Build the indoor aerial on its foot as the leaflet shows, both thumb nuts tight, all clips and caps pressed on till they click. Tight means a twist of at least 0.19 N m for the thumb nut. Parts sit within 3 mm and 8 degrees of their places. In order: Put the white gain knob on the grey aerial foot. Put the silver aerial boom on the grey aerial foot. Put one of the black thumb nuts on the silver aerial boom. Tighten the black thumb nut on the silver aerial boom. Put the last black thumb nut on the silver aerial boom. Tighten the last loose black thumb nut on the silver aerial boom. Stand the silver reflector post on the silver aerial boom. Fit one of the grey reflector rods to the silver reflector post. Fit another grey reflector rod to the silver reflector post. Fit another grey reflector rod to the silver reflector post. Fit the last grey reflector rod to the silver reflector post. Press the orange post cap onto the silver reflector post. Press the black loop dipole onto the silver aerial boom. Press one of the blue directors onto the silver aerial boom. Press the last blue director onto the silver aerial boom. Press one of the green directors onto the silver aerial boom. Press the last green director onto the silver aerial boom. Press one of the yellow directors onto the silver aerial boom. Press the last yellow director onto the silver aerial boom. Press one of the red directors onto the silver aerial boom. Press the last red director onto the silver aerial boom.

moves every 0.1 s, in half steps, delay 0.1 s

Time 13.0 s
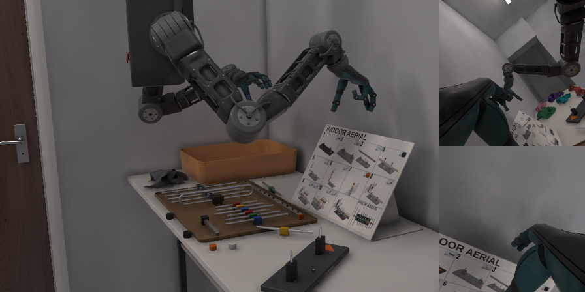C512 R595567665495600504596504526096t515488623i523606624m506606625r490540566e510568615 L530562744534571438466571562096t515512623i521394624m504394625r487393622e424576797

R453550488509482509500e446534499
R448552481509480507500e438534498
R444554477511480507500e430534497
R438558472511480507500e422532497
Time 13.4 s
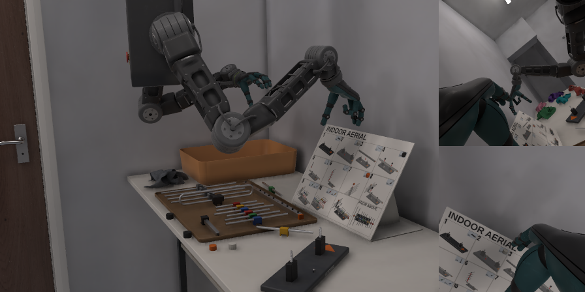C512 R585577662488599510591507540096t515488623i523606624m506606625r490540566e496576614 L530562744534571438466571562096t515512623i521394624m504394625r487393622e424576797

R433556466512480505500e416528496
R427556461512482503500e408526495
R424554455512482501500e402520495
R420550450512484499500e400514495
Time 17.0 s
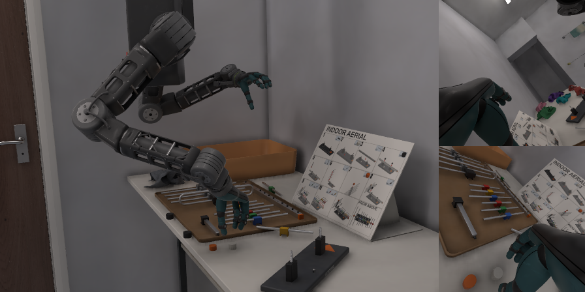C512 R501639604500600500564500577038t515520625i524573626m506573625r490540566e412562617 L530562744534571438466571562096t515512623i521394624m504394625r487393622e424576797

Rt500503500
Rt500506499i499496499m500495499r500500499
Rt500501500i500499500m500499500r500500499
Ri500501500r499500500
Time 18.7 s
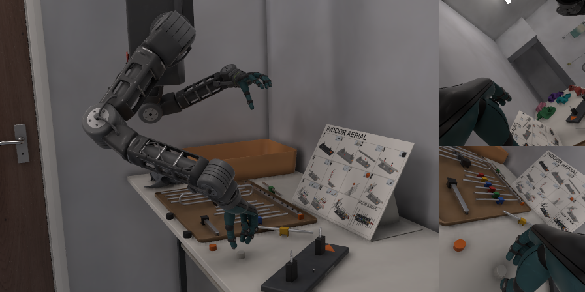C512 R506640588500600500564500577031t515524624i524570625m507570625r490540566e419563607 L530562744534571438466571562096t515512623i521394624m504394625r487393622e424576797

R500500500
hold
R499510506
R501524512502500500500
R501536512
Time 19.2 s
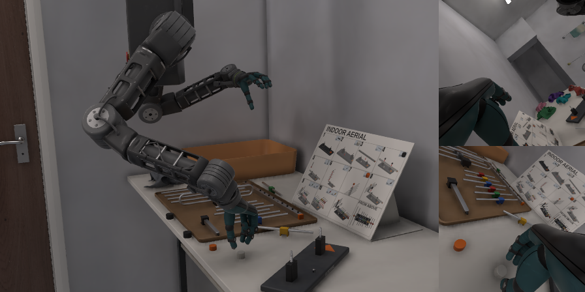C512 R506642589500600500564500577031t515524624i524570625m507570625r490540566e420564608 L530562744534571438466571562096t515512623i521394624m504394625r487393622e424576797

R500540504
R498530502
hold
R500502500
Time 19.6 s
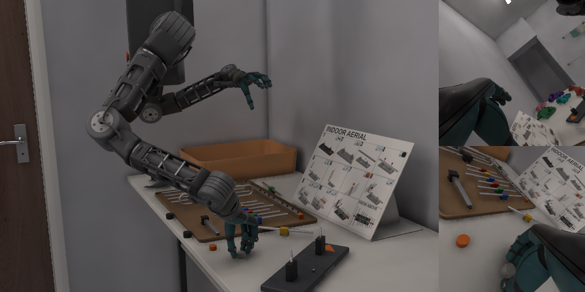C512 R506648590500600501564499577031t515524624i524570625m507570625r490540566e422566608 L530562744534571438466571562096t515512623i521394624m504394625r487393622e424576797

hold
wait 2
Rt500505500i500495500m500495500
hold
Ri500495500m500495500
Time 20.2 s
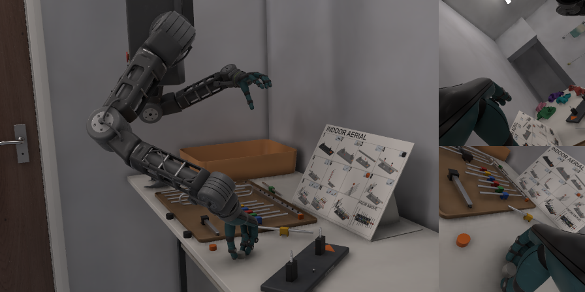C512 R506648590500600501564499577024t515527624i524566625m507566625r490540566e422566608 L530562744534571438466571562096t515512623i521394624m504394625r487393622e424576797

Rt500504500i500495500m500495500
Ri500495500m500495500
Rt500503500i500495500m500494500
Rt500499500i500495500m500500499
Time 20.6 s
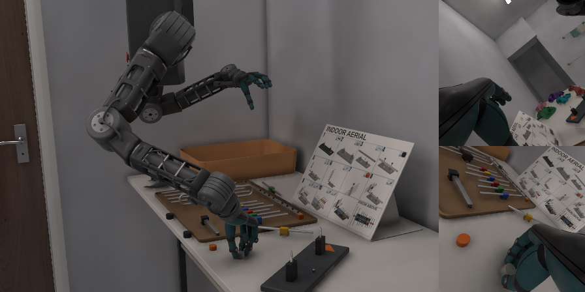C512 R506648590500600501564499577017t515529625i524561626m507561626r490540566e422566608 L530562744534571438466571562096t515512623i521394624m504394625r487393622e424576797

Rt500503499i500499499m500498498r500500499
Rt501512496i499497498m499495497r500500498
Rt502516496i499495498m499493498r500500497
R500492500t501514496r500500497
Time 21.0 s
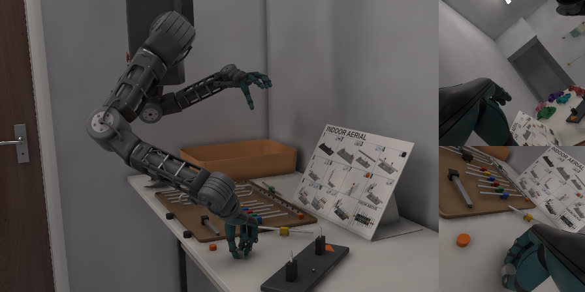C512 R506648590500600501564499577015t515531624i524560625m506560625r490540564e422566608 L530562744534571438466571562096t515512623i521394624m504394625r487393622e424576797

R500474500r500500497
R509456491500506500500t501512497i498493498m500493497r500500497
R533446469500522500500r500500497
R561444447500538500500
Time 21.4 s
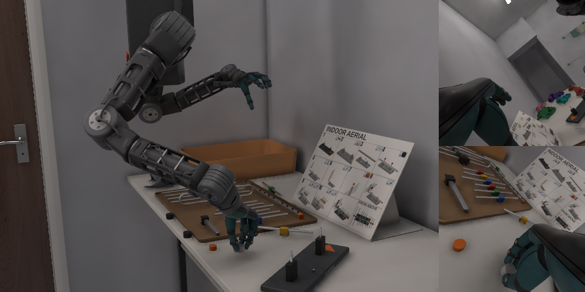C512 R509640588500600501569499573014t515531624i523560625m506560625r490540560e420565607 L530562744534571438466571562096t515512623i521394624m504394625r487393622e424576797

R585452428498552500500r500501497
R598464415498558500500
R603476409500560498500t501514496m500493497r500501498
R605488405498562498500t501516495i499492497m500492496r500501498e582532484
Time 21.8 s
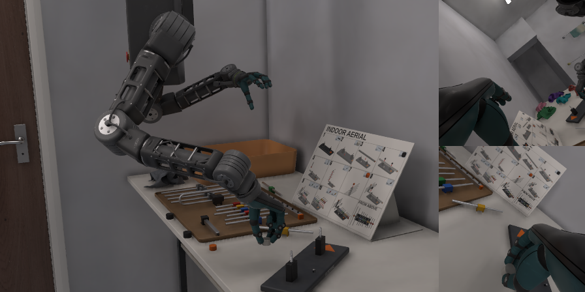C512 R528632571500600501592500540014t515531624i523560625m506560625r490541557e432569603 L530562744534571438466571562096t515512623i521394624m504394625r487393622e424576797

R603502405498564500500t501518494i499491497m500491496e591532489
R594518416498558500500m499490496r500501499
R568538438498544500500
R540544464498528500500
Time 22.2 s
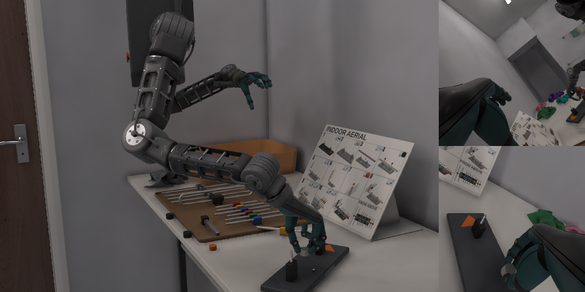C512 R547635554500600501600500501014t515531624i524560625m506560625r490543556e450574600 L530562744535571438466571562096t515512623i521394624m504394625r487393622e424576797

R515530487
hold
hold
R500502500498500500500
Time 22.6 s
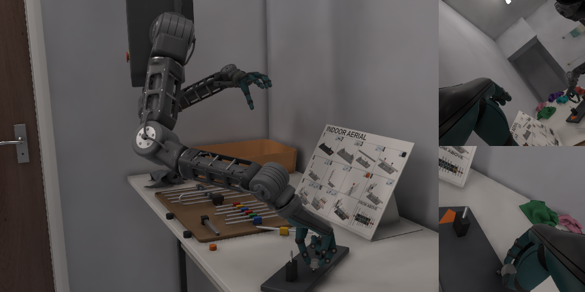C512 R549639552500600501600500496014t515531624i524560625m506560625r490543556e453575601 L530562744534571438466571562096t515512623i521394624m504394625r487393622e424576797

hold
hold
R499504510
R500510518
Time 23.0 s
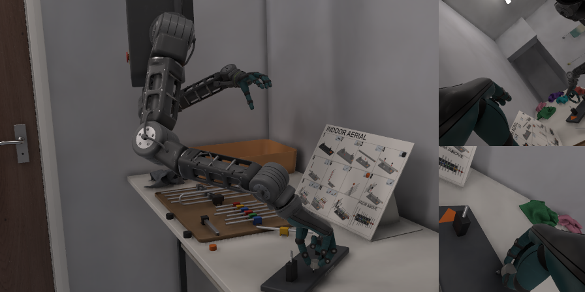C512 R549640553500600500600500496014t515531624i524560625m506560625r490543556e453576601 L530562744534571438466571562096t515512623i521394624m504394625r487393622e424576797

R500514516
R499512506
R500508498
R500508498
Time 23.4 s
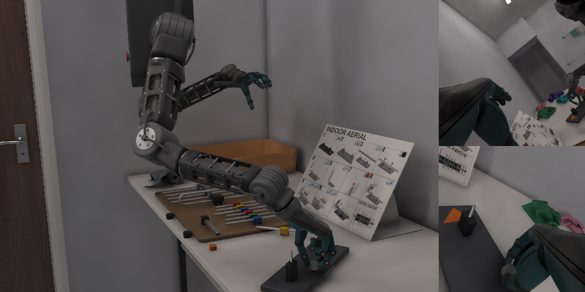C512 R549642554500600500600500496014t515531624i524560625m506560625r490543556e453576603 L530562744534571438466571562096t515512623i521394624m504394625r487393622e424576797

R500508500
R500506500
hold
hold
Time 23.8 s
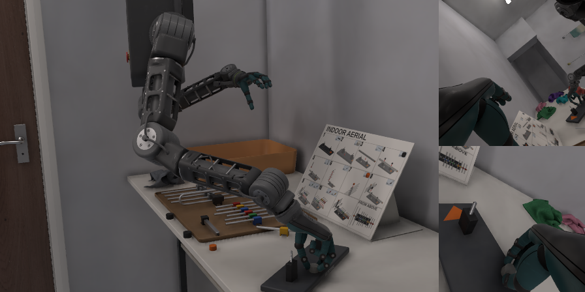C512 R549643554500600500600500496014t515531624i524560625m506560625r490543556e453576603 L530562744534571438466571562096t515512623i521394624m504394625r487393622e424576797

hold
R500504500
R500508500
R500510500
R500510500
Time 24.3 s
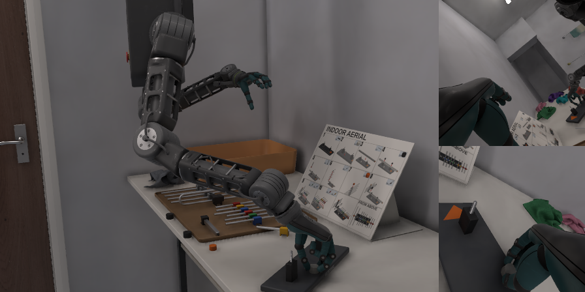C512 R549644554500600500600500496013t515531624i524559625m506559625r490543556e453576603 L530562744534571438466571562096t515512623i521394624m504394625r487393622e424576797

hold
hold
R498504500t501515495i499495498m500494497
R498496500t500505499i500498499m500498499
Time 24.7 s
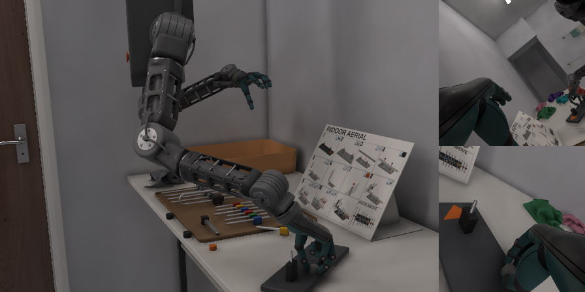C512 R549644554500600500600500496014t515530624i524559625m506559625r490543556e453576603 L530562744534571438466571562096t515512623i521394624m504394625r487393622e424576797

R500478502t500499500i500501500m500501500
R499456510t500497500i500503500m500502500
R498438538500498498500t500495500i500505500m500503499
R493436576500494500500t500496500i500507500m500507500r500498504
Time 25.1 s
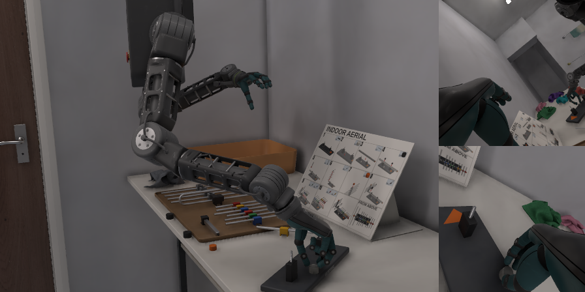C512 R549636557501600500600499496020t515527624i524562625m506562625r490543556e449576603 L530562744534571438466571562096t515512623i521394624m504394625r487393622e424576797

R490446610500490500500t500498500r500499505
R488458625500490500500r500499506
R488470631502490500500r500499506
R487478635502490500500m501501500e455496534
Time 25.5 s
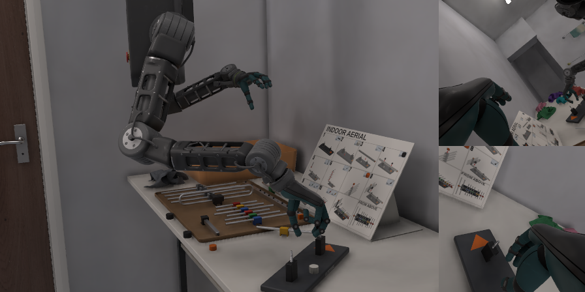C512 R547627579501600499600499502027t515526624i524567625m506567625r490541562e439577612 L530562744534571438466571562096t515512623i521394624m504394625r487393622e424576797

R489486636502488500500e451482505
R487490635502490500500r500500501e458480500
R487494637502490500500r500500501e468484501
R487496639502490500500e478490502
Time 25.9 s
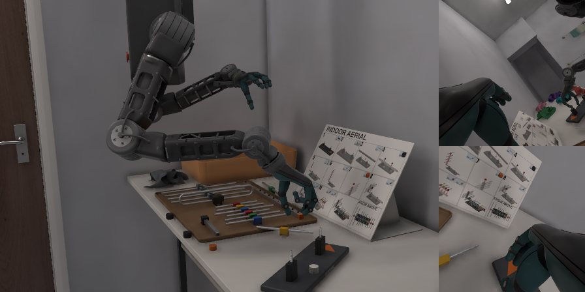C512 R544624611501600500599500510027t515525624i524567625m507568625r490540566e430574614 L530562744534571438466571562096t515512623i521394624m504394625r487393622e424576797

R487500637502490500500e487496507
R487502635502490500500e496500504
R487504637502490500500e503504506
R487506635500490500500e511510513
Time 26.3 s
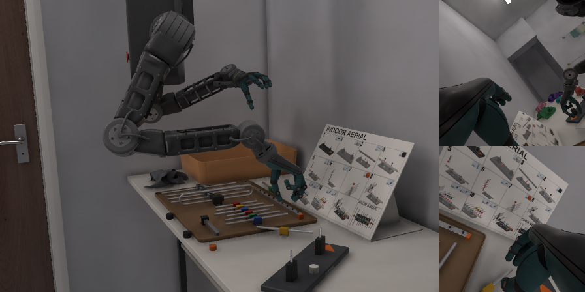C512 R541624640500600500599500517027t515525624i524567625m507568625r490540566e429574616 L530562744534571438466571562096t515512623i521394624m504394625r487393622e424576797

R487508637502490500500e521516512
R487510637502490500500e526520519
R487514633502488500500e534522519
R487516635502488500500e547522516
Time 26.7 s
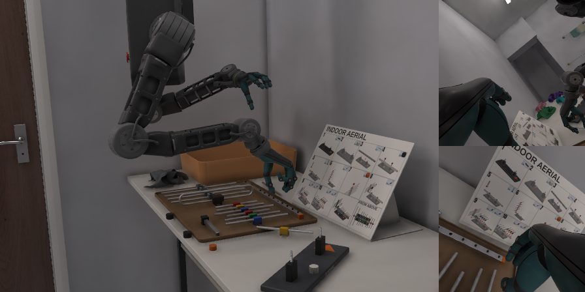C512 R539626668500600500597500525027t515525624i524567625m507568625r490540566e434578620 L530562744534571438466571562096t515512623i521394624m504394625r487393622e424576797

R487520635500490500500e559524514
R487522633500490500500e567526518
R488528631502490500500e570526527
R486534625502490500500e578522525
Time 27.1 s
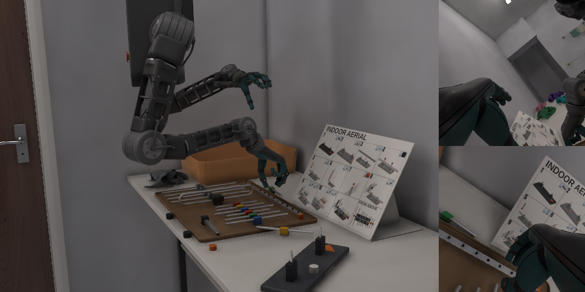C512 R536631697501600500595500532027t515525624i524567625m507568625r490540566e447583624 L530562744534571438466571562096t515512623i521394624m504394625r487393622e424576797

R488540601502492500500e570516521
R494542568502494500500e553510515
R495528534502496502500e529504509
hold
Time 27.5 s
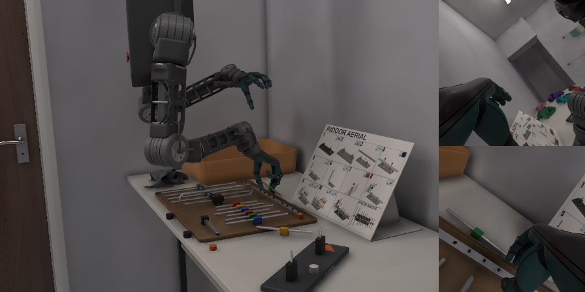C512 R535638712501600500593499536027t515525624i524567625m507568625r490540566e459585628 L530562744534571438466571562096t515512623i521394624m504394625r487393622e424576797

R500500500
hold
hold
hold
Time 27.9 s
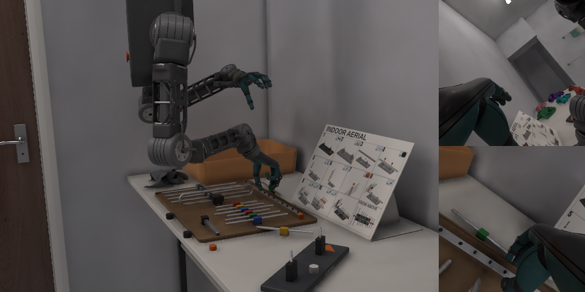C512 R535638713500600500593500536027t515525624i524567625m507568625r490540566e459585628 L530562744534571438466571562096t515512623i521394624m504394625r487393622e424576797

R506514505t500499500i500502500m500501500e518500498
R511528507498502498500e532502497
R512540505e526502500
R506542503
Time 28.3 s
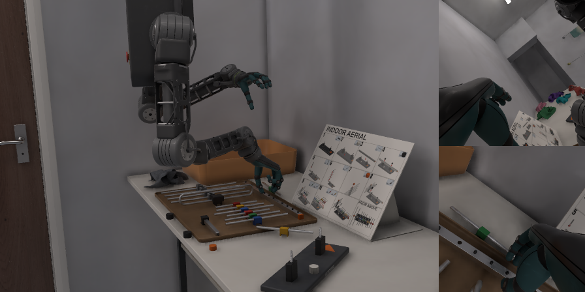C512 R537643714501600499594499535030t515525624i524569625m507569625r490540566e463586628 L530562744534571438466571562096t515512623i521394624m504394625r487393622e424576797

R500528502
R500510500
hold
hold
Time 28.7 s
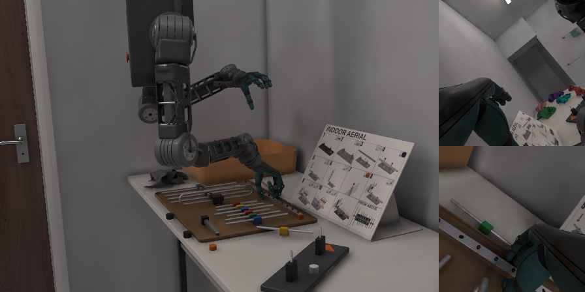C512 R537647714501600500594499535030t515525624i524569625m507569625r490540566e464586628 L530562744534571438466571562096t515512623i521394624m504394625r487393622e424576797

hold
Rt500505500i500497500m500496500
hold
Ri500497500m500496500
Rt500504500i500496500m500496500
Rm500496500
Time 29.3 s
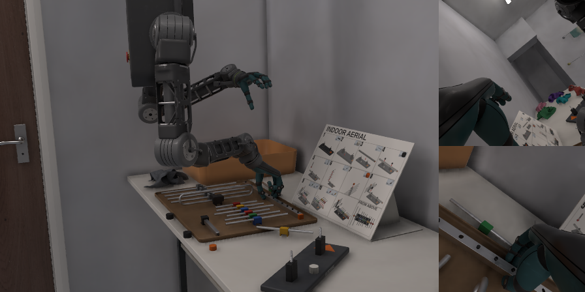C512 R537647714501600500594499535021t515529624i524566625m507564625r490540566e464586628 L530562744534571438466571562096t515512623i521394624m504394625r487393622e424576797

Rt500503500i500496500m500496500
Rt500503500i500496500m500496500
Rt500504500m499500500
R500498500t500499500i500496500m500501500
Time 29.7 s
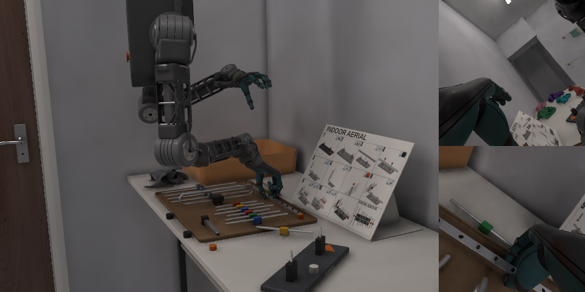C512 R537647714501600500594499535014t515532624i524561625m507561625r490540566e464586628 L530562744534571438466571562096t515512623i521394624m504394625r487393622e424576797

R500480500t501505499i499499500m500497499
R500460500t502516495i498494498m500491497r500500498
R500448500t503526490i498489496m499487495r500500497
R500446500t502523490i498489496m499489495r500500497
